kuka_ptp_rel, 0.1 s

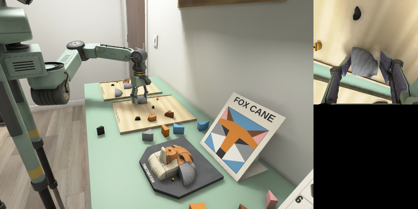R joints -65 106 84 117 -107 -88 -152, 648 31 881, 0 0 -100, -99 -15 0, 66. Torso joints 612. Base. Camera 216 -781 1311, 50 74 -45, 83 -55 2

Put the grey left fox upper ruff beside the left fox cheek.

PTP_REL {A1 -0.01, A2 0.02, A3 -0.05, A4 0.03, A5 -0.06, A6 -0.04, A7 -0.04}
GRIP(47.9)
